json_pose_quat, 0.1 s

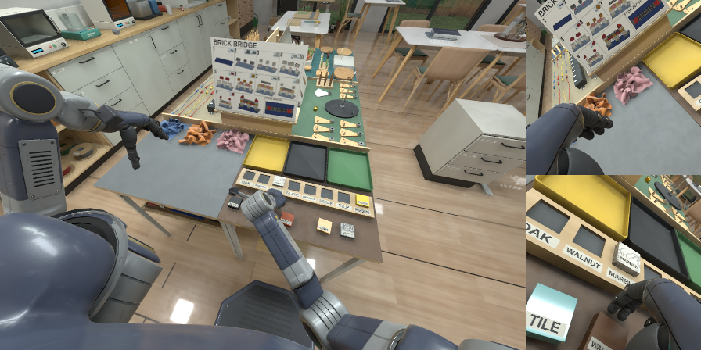R 434 83 22, 0 -1 -100, 97 -23 0, 66, tips 15 6 124, 24 87 125, 6 87 125, -10 40 66, -22 39 60. L 367 410 318, 0 0 -100, -100 0 0, 96, tips 15 12 123, 21 -106 124, 4 -106 125, -13 -107 122, -28 -104 102. Base. Head 15 51. Camera 105 22 648, 60 16 -78, 26 -97 0
{"right": {"position": [0.434, 0.083, 0.022], "rotation": [0.001, 0.785, 0.619, -0.004], "gripper": 0.066, "thumb": [0.015, 0.006, 0.124], "index": [0.024, 0.087, 0.125], "middle": [0.006, 0.087, 0.125], "ring": [-0.010, 0.040, 0.066], "little": [-0.022, 0.039, 0.060]}, "left": {"position": [0.367, 0.410, 0.318], "rotation": [0.002, 0.707, -0.707, 0.000], "gripper": 0.096, "thumb": [0.015, 0.012, 0.123], "index": [0.021, -0.106, 0.124], "middle": [0.004, -0.106, 0.125], "ring": [-0.013, -0.107, 0.122], "little": [-0.028, -0.104, 0.102]}, "base": [0.000, 0.000, 0.000], "head": [0.265, 0.894]}

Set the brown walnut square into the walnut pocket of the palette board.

{"right": {"position": [0.435, 0.083, 0.020], "rotation": [0.001, 0.785, 0.619, -0.003], "ring": [-0.010, 0.040, 0.065]}, "left": {"rotation": [0.001, 0.707, -0.707, 0.000]}}
